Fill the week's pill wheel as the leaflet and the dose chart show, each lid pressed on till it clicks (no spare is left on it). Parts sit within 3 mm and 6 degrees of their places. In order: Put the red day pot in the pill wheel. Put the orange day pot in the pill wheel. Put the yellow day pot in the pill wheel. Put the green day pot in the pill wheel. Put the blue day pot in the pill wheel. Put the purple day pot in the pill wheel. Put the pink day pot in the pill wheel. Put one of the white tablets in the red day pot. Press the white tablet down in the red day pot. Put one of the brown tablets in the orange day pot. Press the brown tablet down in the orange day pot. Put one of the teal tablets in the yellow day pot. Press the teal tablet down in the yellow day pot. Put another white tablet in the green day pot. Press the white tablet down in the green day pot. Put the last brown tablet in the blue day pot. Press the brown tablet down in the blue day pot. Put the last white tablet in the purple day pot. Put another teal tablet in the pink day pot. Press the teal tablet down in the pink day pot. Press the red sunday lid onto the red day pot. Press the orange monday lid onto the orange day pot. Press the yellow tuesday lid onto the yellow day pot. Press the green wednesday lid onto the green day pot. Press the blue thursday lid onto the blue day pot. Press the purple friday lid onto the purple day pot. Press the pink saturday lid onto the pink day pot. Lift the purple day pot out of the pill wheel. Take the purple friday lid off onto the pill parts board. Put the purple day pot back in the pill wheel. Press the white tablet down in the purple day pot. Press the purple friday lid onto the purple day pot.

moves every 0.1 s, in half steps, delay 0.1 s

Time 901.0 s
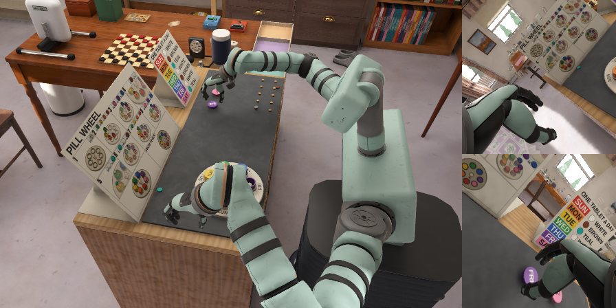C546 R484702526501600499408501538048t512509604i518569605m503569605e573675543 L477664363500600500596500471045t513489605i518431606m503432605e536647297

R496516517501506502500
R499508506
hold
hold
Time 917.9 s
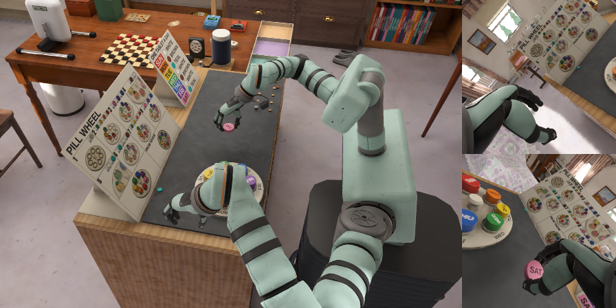C546 R499694474499600501404500473034t513515605i518562605m503562606e562674537 L477664363500600500596500471045t513489605i518431606m503432605e536647297

R520496392498468500500e432514450
R520496392498468500500e434510443
R520498392498468500500t500511498i499493499m500496499e435510437
R522496392498468500500t501514498i499491499m500495499e439510431
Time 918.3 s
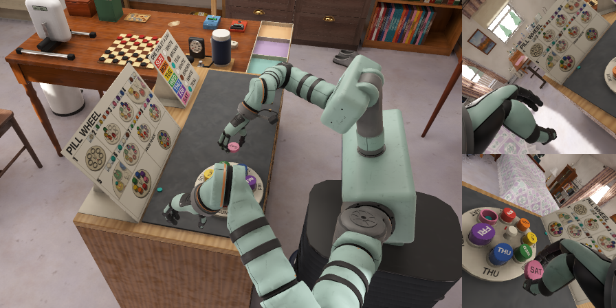C546 R503694450500600501413500450034t513516604i518562605m503562605e548676526 L476664363500600500596500471045t513489605i518431606m503432605e536647297

R522498394498468500500t501515497i499490498m500494498e443512428
R518502403498470500500i500491498e452514428
R517508414498474500500t501512498i500492499m501495499e461518433
R515512430498480501500t501511498i500494499m501496499e473522444
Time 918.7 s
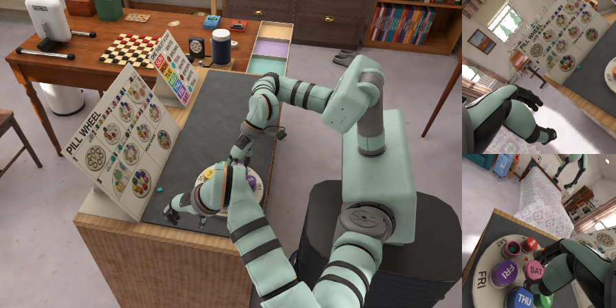C546 R507695427501600501427501431033t513516604i518561605m503561605e535677511 L477664363500600500596500471045t513489605i518431606m503432605e536647297

R511516447498484501500t501510498e482526456
R508516467498490501500t500509499i499494499m500497499
R506514483500494500500t500508499i499495499
R504510493
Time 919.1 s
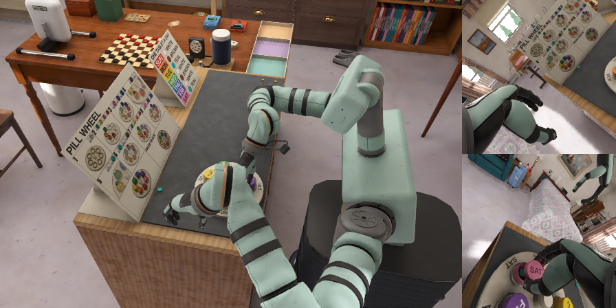C546 R510698414500600500436500423034t513516604i518562606m503562605e530681501 L477664363500600500596500471045t513489605i518431606m503432605e536647297

R502504499
R501500502498500501500
hold
hold
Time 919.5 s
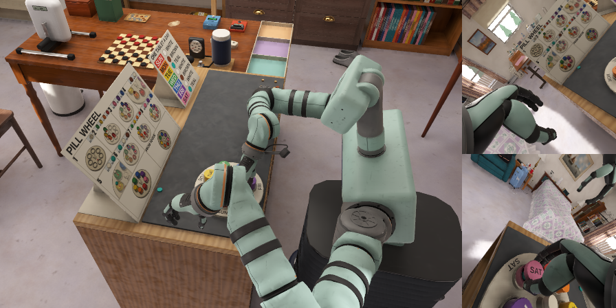C546 R510700413500600500437500422034t513515605i517562605m503562605e530683500 L477664363500600500596500471045t513489605i518431606m503432605e536647297

hold
hold
hold
R503496503
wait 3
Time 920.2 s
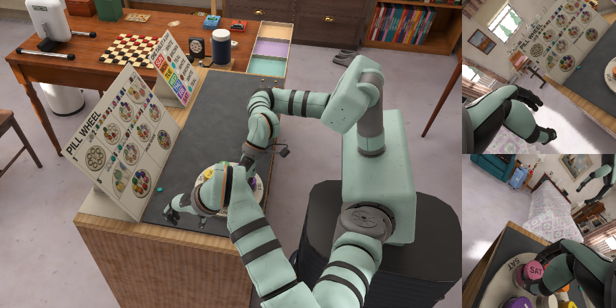C546 R510700414500600500437500422034t513515605i517562605m503562605e531683500 L477664363500600500596500471045t513489605i518431606m503432605e536647297

R502506500
R502514500
R504512501
R504508501
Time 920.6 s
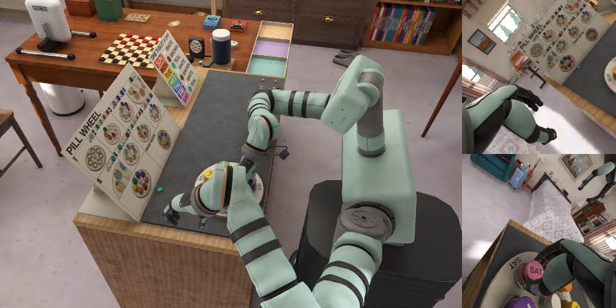C546 R510703413500600500437500422034t513515605i517562605m503562605e531684500 L477664363500600500596500471045t513489605i518431606m503432605e536647297

R502508500
R501506502
R501504502t501510498i500494499
Rt501511498
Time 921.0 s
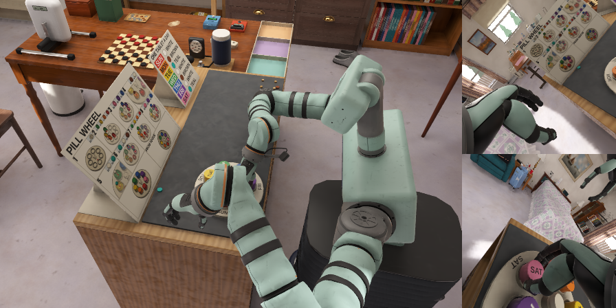C546 R510704413500600500437499422033t513516604i518562605m503562605e531686501 L477664363500600500596500471045t513489605i518431606m503432605e536647297

Rt501512498i500493498m501496499
Rt501514497i500491498m501495499
Rt500511498i500493499m500496499
R504500501t500504500i500498500m500499500
R504498501t500499500i500501500m500501500
R501496502t500498500i499502500m500502500
Rt500498500i500502500m500502500
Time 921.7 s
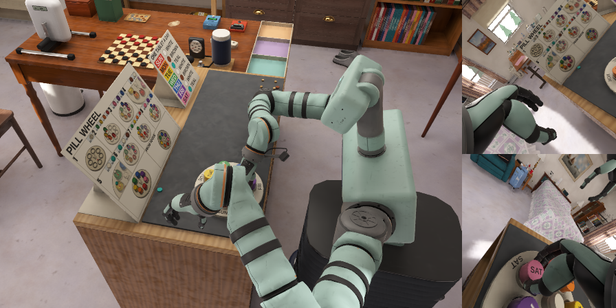C546 R510704413500600500437500422036t513515605i518563605m503562605e531686501 L477664363500600500596500471045t513489605i518431606m503432605e536647297

R504492501t500498500i500503500m500503500
R504488501t500498500
R501486502t500493500i500508500m500508500
R501482506500502500500t500488500i500513500m500513500
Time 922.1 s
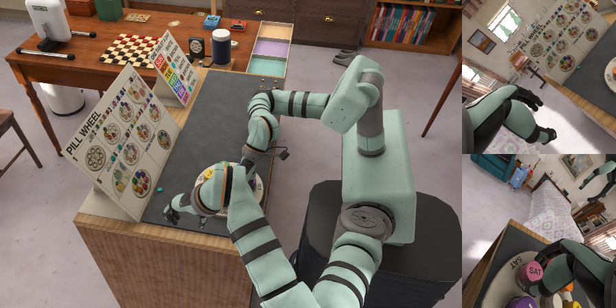C546 R510703414500600500437500422041t513512604i518566605m503566605e531685501 L477664363500600500596500471045t513489605i518431606m503432605e536647297

R500476518500504500500t500483500i500517500m500517500
R499468531500506500500t500481499i500515500m500518500
R497462547500510500500t499482498m500513500e513480532
R495458563500516500500t500490498i500506499e520476544
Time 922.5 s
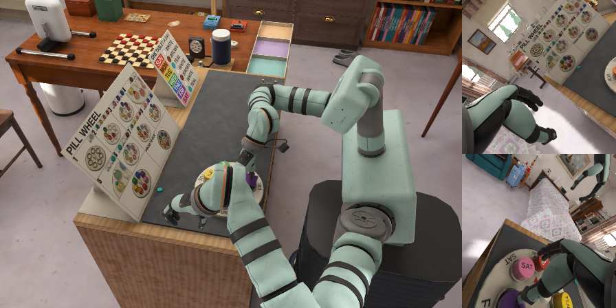C546 R509696420500600500433500425081t513492604i518586605m503587606e532679506 L477664363500600500596500471045t513489605i518431606m503432605e536647297

R491454578500520500500t500497499e530470555
R489452588500522500500t500501500
R490454592500522500500
R489454596502522500500
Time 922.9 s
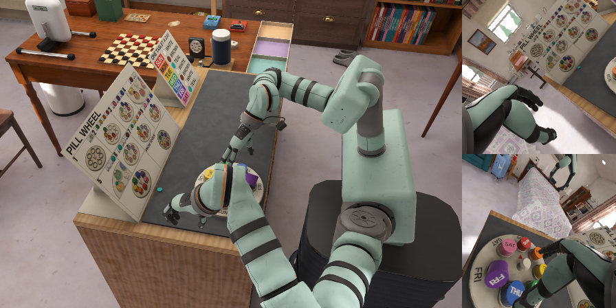C546 R506688436500600499424499435081t513489603i518588605m503589605e538674515 L477664363500600500596500471045t513489605i518431606m503432605e536647297

R489454596502524499500
R490456590500524498500e547478544
R491462578500520500500
R492470564502516500500
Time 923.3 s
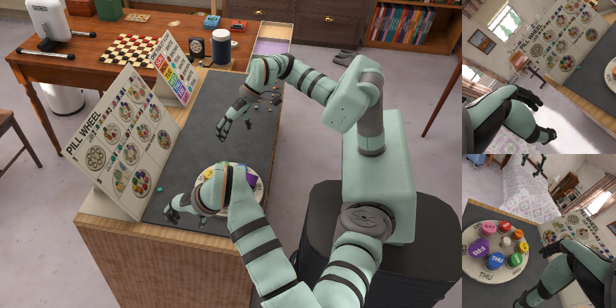C546 R504678456500600499414500449081t513489603i518588604m503589605e549667528 L477664363500600500596500471045t513489605i518431606m503432605e536647297

R494476548502512500500
R496482532500508500500
R500490518
R501494506502502500500
